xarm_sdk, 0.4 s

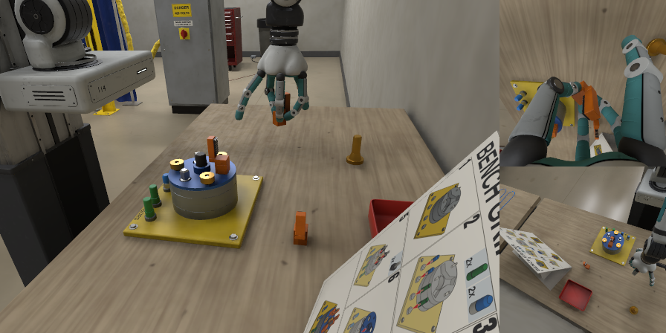R 540 44 142, -4 -3 -100, 62 -78 0, 19, tips 0 -17 146, 90 -29 145, 9 15 145, -10 15 146, -89 -29 145. Base. Camera 626 -697 392, -19 87 -46, 98 20 -4
arm.set_servo_cartesian([540.1, 43.6, 141.7, 180.0, 2.7, 38.3])
arm.set_gripper_position(103)
arm.move_thumb(0.0, -17.0, 145.9)
arm.move_index(89.8, -29.4, 144.9)
arm.move_middle(9.4, 15.2, 145.4)
arm.move_ring(-9.8, 14.9, 146.1)
arm.move_little(-89.1, -28.8, 144.8)
base.move(0.0, 0.0, 0.0)

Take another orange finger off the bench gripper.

arm.set_servo_cartesian([552.5, 60.0, 55.3, 179.4, 2.8, 32.0])
arm.set_gripper_position(23)
arm.move_thumb(0.0, 14.7, 121.2)
arm.move_index(90.0, -29.6, 144.8)
arm.move_middle(0.4, -11.8, 126.4)
arm.move_ring(0.2, -13.1, 127.1)
arm.move_little(-89.9, -29.0, 144.6)
